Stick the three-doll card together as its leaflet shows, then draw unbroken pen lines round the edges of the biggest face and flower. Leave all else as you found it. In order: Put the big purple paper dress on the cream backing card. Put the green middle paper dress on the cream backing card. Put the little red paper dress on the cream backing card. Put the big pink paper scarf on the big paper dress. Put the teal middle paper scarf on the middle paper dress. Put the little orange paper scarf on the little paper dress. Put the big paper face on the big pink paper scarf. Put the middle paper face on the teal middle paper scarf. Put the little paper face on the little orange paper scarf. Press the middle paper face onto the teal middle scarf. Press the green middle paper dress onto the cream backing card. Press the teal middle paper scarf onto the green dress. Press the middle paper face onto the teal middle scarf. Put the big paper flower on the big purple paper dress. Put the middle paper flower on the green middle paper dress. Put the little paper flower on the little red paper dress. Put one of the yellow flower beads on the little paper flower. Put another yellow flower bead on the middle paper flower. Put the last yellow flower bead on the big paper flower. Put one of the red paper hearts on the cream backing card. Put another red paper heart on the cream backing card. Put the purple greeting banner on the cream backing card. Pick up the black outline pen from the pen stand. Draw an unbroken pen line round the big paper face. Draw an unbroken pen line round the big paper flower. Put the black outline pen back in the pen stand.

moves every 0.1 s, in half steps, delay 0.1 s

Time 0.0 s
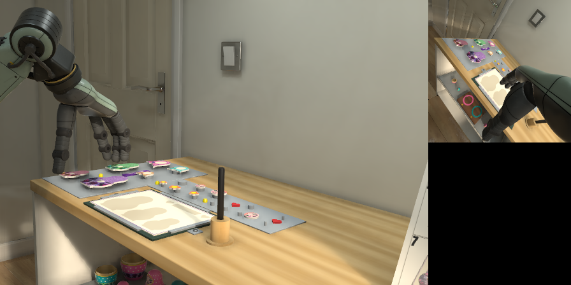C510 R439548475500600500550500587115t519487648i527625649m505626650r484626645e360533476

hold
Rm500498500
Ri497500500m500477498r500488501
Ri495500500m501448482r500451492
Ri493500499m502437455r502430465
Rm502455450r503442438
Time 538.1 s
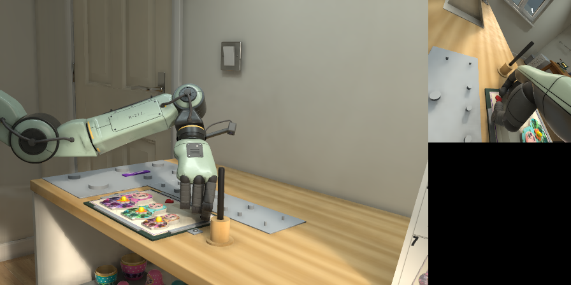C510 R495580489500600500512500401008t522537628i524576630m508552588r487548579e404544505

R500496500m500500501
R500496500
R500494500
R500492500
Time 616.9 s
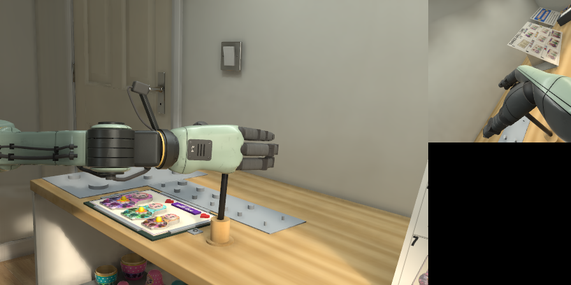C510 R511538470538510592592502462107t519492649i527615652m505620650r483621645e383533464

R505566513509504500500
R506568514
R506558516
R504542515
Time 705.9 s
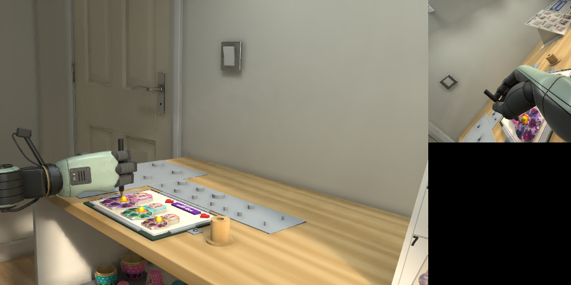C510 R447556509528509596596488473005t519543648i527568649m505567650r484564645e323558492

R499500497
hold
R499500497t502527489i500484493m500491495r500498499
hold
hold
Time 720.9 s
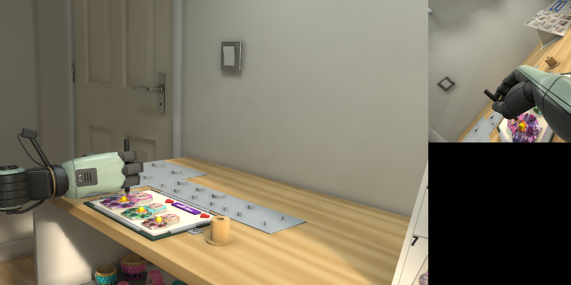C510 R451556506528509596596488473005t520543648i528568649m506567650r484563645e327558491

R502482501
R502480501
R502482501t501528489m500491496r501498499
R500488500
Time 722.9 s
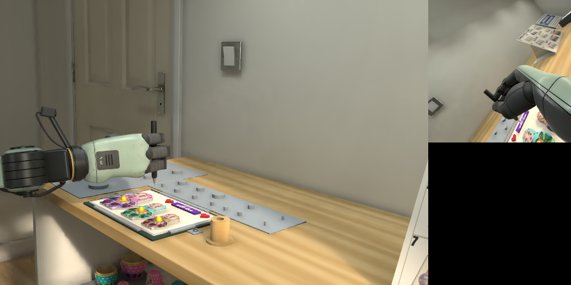C510 R471543488539507592592489462005t520543648i528568649m506567650r485563644e344555482

R550498455502510501500
R550498455500510500500
R549500455500510500500t502528488i498482492r500499500
R546500456502510501500
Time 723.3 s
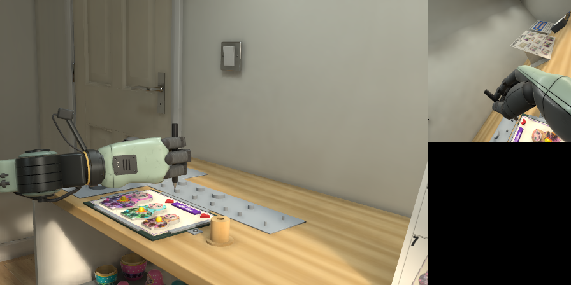C510 R483543477545506589589489456005t520543648i527568649m506567650r485563645e354552477

R546500456502510501500
R546500456499510502500i500483493
R545500457499510502500
R542500458502510501500
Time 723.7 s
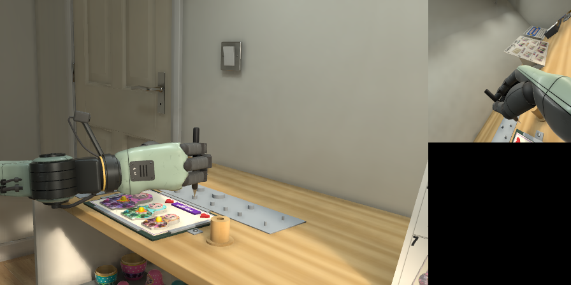C510 R493543467551505586586490450005t520543648i526569649m506567650r485563645e362548472

R538502463502508501500
R534504467500506500500
R527504471500506500500
R520508481
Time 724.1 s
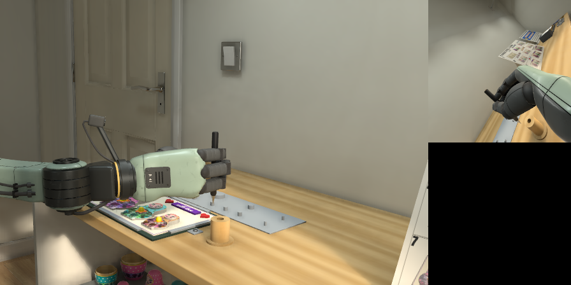C510 R501544460554504584584491446005t520543648i526569649m506567650r485563645e369544468

R513510491
R506512496
R501512498
R500510500
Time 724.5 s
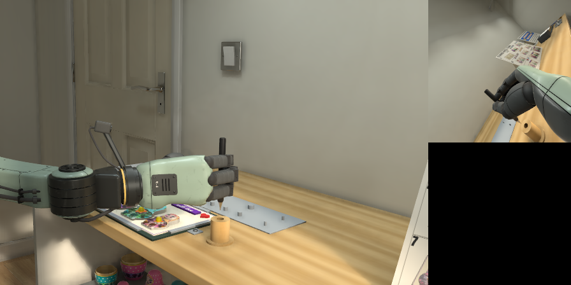C510 R503546458555505583583491446005t520543648i526569649m506567650r485563645e371542467

R500506500
R500504500
hold
hold
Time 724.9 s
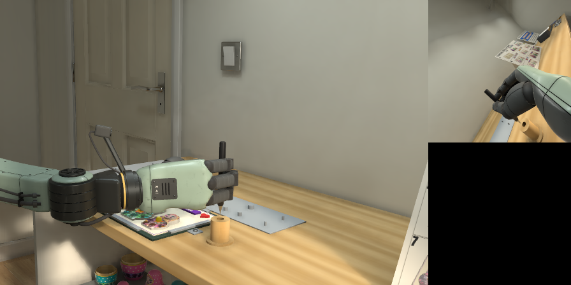C510 R503547458555505583583491446005t520543648i526569649m506567650r485563645e372542467

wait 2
R500502500497500501500
R499508502496500500500
R499510502495500497500
R500514500
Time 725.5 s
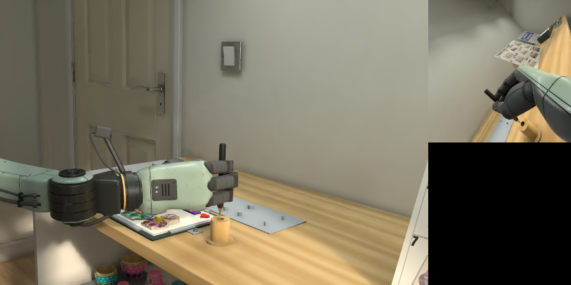C510 R503549458555507583583489446005t520543648i526569649m506567650r485563645e372542467

R500514500
R498512499
R498512499
R500508500
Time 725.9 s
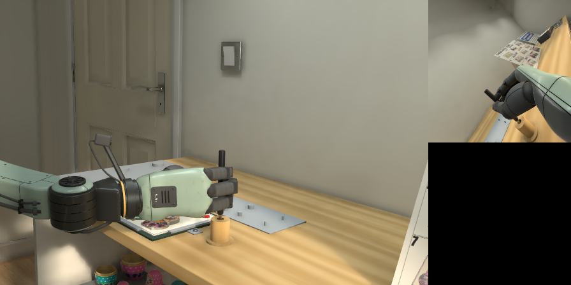C510 R503552458555507583583488446005t520543648i526569649m506567650r485563645e372542466

R500504500
R500502500
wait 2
R500500500
R500502500
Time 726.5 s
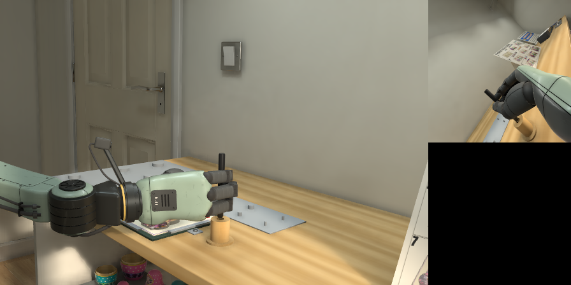C510 R503553458555507583583488446005t520543648i526569649m506567650r485563645e372541466

R499504502
R499504502
R500506500
R500506500
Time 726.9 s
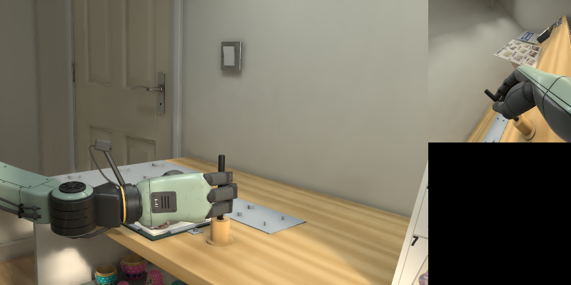C510 R503554458555507583583488446005t520543648i526569649m506567650r485563645e372541466

R500508500
R500510500
R500512500
R500510500
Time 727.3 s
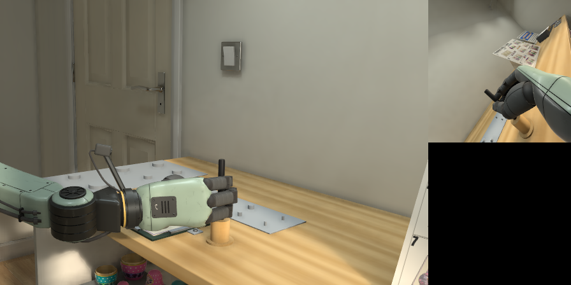C510 R503556458555507583583488446005t520543648i526569649m506567650r485563645e373541466

R500510500
R500508500
R500506500
R500504500t501528488m500490495
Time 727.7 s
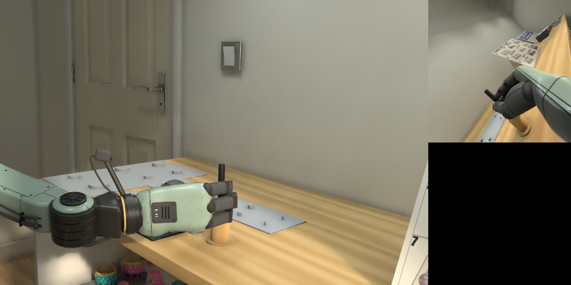C510 R503558458555507583583488446005t520543648i526569649m506567650r485563645e374540466

R500504500
R499504502
hold
hold
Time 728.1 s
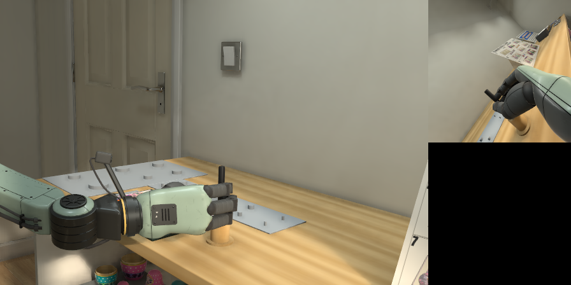C510 R503559458555507583583488446005t519543648i526569649m505567650r485563645e374540466

hold
Rt501514495i500492497m501495497
Rt501500500i500499500m500499500r500499500
Rt500499500i500501500m500501500r500501500
hold
Ri500501500m500501500r500502500
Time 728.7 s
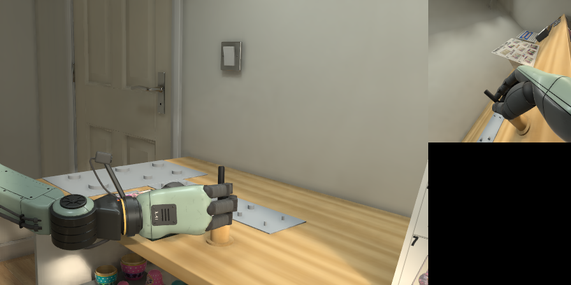C510 R503559458555507583583488446009t519541648i526570650m505568650r485564645e374540466

Rt500500499i500501500m500501500r500502500
Rt500496500i500505500m500506500r500506500
Rt500491500i501510500m500511500r500510500
Rt500489501i501512500m500513500r500510500
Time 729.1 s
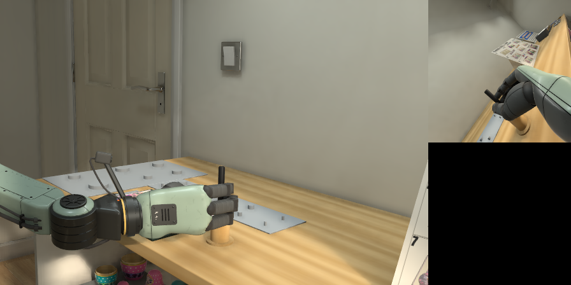C510 R503559458555507583583488446015t519539648i526574649m505572650r485568645e374540466

Rt500489500i501512500m500512500r500511500
Rt500490500i501511500m501510500r500513501
Rt500490500i500511500m501510500r499513501
Rt500489500i500511500m500511500r499514500
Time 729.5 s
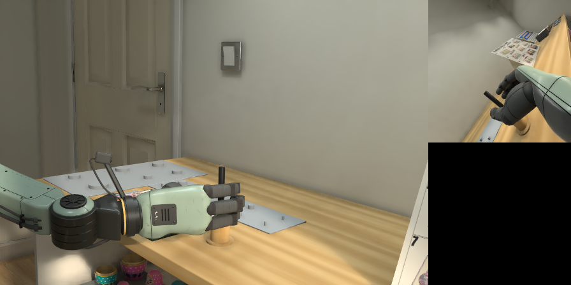C510 R503559458555507583583488446044t519525648i527589650m505587650r485584645e374540466

Rt500489500i500511500m500511500r499514500
Rt500491500m500508500r500511500
Rt500495500i500503500
hold
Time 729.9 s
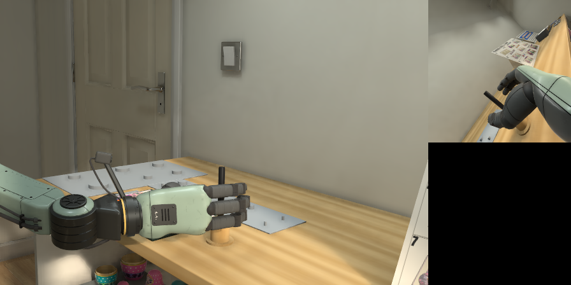C510 R503559458555507583583488446068t519513648i527601650m505600650r484600646e374540466

Ri500499500
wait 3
R499498497t500497500i500503500m500503500r500503500
R496498494t500494500i500506500m500507500r500507500
R492496489t500491500i500509500m500509500r500509500
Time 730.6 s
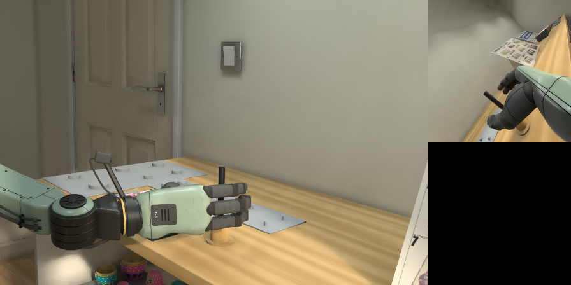C510 R502558458555507583583488446075t519509648i527604650m505604650r484604646e374540465

R487494485t500490500i500510500m500510500r500510500
R484492477t500491500i500509500m500509500r500509500
R483488472
R481482471
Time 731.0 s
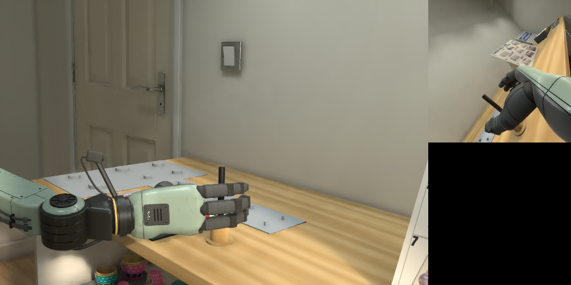C510 R499557453555507583583488446098t519497648i527615650m505615650r484616646e371541464

R479476470
R479468470
R481462471
R482460469
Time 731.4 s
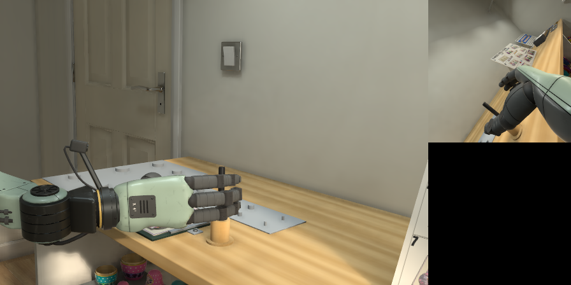C510 R495550446555507583583489446099t519497648i527615650m505616650r484616646e368542462

R481462471
R481462471
R481464475
R483468476
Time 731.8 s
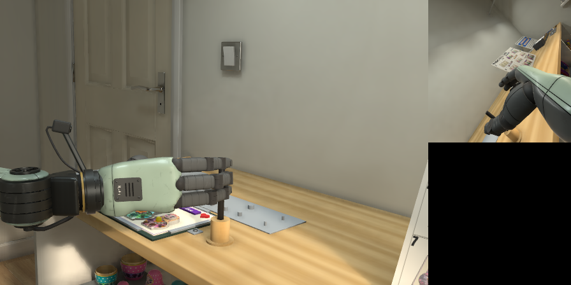C510 R491542440555507583583488446099t519497648i527615650m505616650r484616646e366543460

R485474480
R490480484
R493486488
R495488491
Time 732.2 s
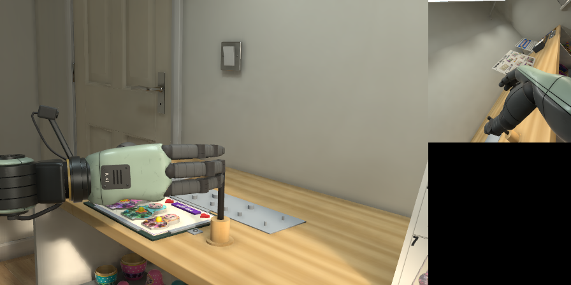C510 R488537436555507583583488446099t519497648i527615650m505616650r484616646e365543458

R498492495
R498496499
hold
hold
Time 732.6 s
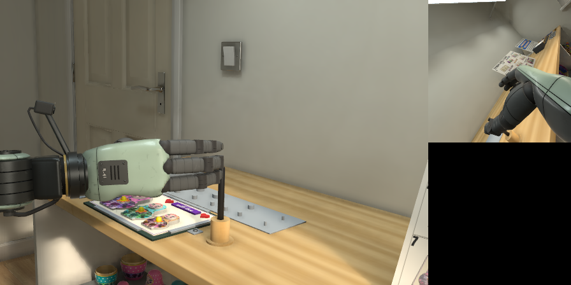C510 R488536435555507583583488446099t519497648i527615650m505616650r484616646e365542458

hold
hold
hold
R500500500
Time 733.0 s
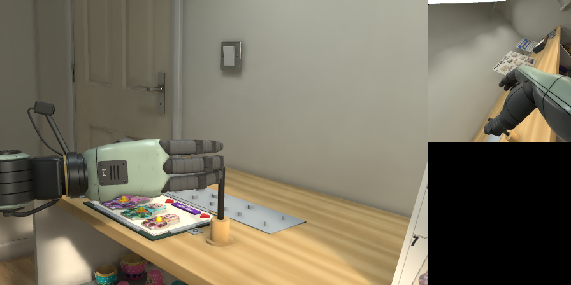C510 R488536435555507583583488446099t519497648i527615650m505616650r484616646e365542458

hold
hold
hold
hold
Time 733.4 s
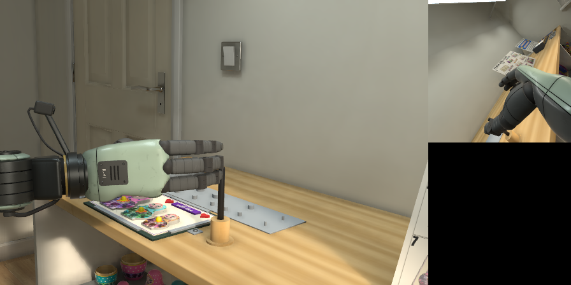C510 R488536435555507583583488446099t519497648i527615650m505616650r484616646e365542458

done
